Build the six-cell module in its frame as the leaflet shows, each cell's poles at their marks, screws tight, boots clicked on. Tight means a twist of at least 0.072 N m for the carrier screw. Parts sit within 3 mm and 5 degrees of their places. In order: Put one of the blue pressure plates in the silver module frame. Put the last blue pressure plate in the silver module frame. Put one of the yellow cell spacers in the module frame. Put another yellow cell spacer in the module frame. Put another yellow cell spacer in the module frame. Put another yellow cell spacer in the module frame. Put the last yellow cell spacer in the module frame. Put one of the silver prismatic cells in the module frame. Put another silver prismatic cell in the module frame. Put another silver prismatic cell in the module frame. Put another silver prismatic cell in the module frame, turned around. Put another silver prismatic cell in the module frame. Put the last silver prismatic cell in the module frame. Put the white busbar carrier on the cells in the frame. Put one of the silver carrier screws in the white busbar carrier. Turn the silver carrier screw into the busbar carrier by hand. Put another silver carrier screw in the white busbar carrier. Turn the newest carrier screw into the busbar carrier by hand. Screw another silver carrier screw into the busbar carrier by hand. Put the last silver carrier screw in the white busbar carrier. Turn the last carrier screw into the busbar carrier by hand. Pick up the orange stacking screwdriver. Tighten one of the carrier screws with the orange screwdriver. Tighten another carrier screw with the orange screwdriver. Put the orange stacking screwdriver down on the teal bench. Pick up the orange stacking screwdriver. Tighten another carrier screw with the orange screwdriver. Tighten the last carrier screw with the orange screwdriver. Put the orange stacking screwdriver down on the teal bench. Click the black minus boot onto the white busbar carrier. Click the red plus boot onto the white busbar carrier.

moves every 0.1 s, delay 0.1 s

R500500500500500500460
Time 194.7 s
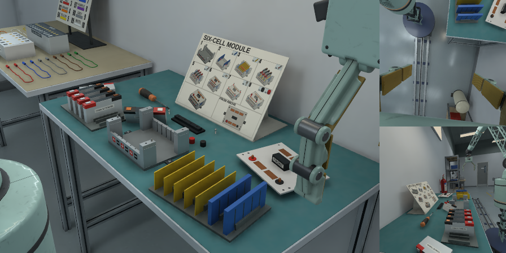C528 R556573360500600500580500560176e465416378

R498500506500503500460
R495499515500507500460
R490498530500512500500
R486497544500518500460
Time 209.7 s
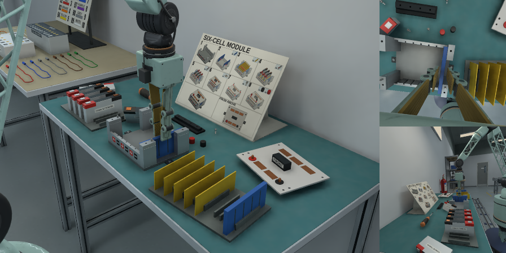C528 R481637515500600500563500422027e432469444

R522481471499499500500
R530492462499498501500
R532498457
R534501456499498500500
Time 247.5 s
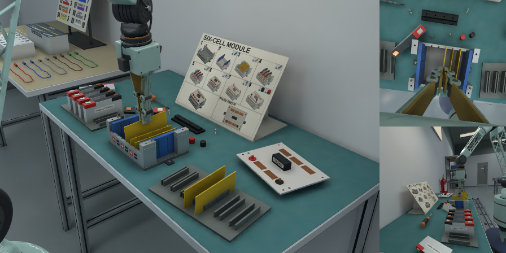C528 R466637531505600504563500422002e425470452

R501505501499500502500
R502505502497500503500
R502505502497500504500
R502505502498500503500
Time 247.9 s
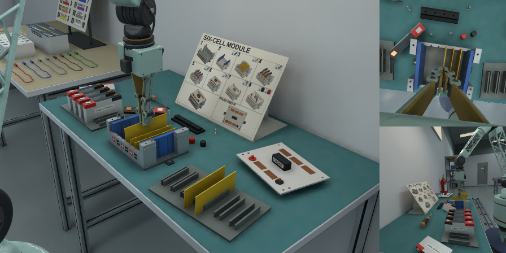C528 R467639532501600501563500422002e427472455

R502505501
R501505500
R500505500
R500505500
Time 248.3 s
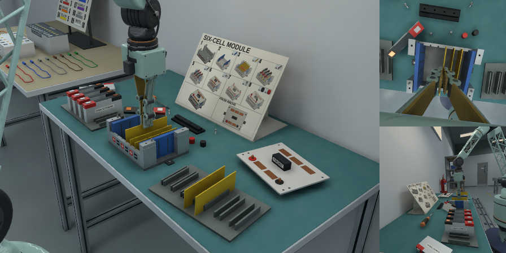C528 R467641532500600500563500422002e429474457

R500505500
R500505500
R500505500
R500505500
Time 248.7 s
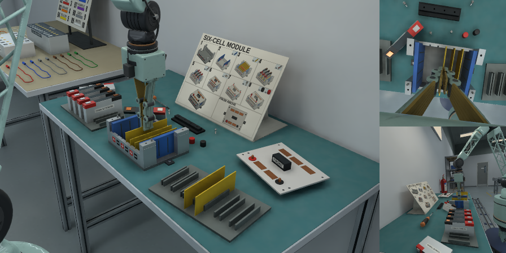C528 R467644532500600500563500422002e429474458

R500504500
R500504500
R500505500
R500505500
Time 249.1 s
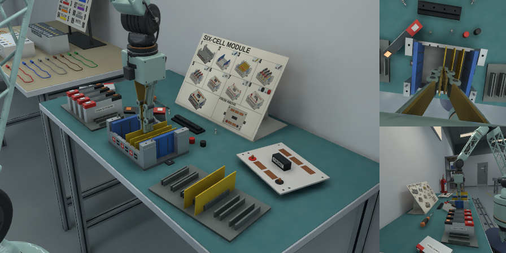C528 R467646532500600500563500422002e430475460

R500505500
R500504500
hold
R500500500
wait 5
R500500500500500500514
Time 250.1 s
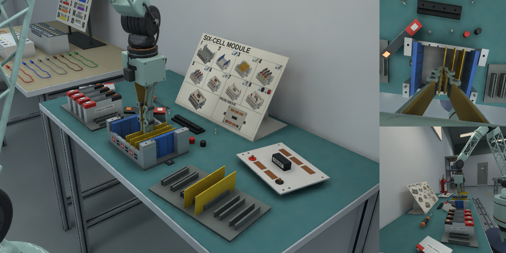C528 R467646532500600500563500422002e430475460

R500500500500500500507
hold
hold
hold
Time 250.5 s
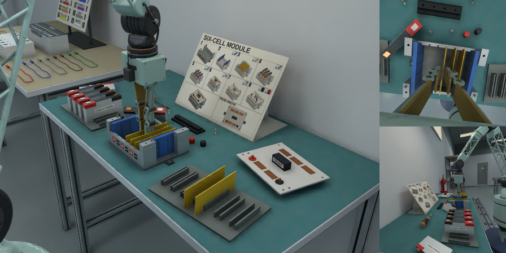C528 R467646532500600500563500422013e430475460

hold
R500499500
R500491500
R501480498500500500511
R507474489
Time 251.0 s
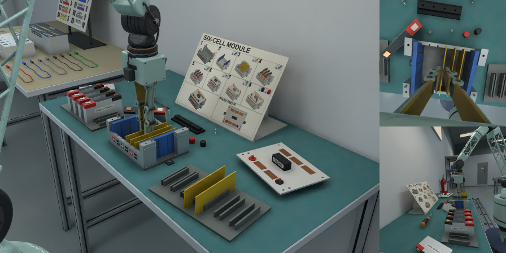C528 R467644532500600500563500422013e429474457

R515476478500499500500
R524485466499498500500
R529493458499498500500
R532499454499498500500
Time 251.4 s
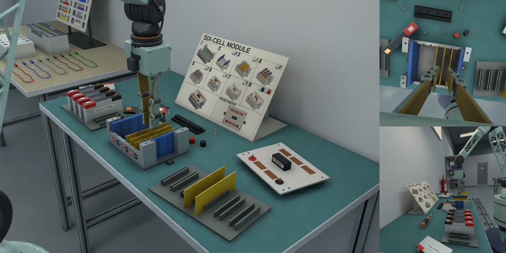C528 R474635521500600501565501424024e430469446

R532500452499498500500
R532500452499497499500
R532500452498497499500
R531500452
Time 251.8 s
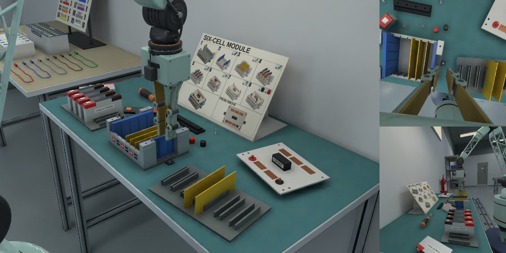C528 R488635501499600502567502426024e434467435

R532501453497498498500
R531500452497497498500
R532500452498497498500
R531503455498498499500
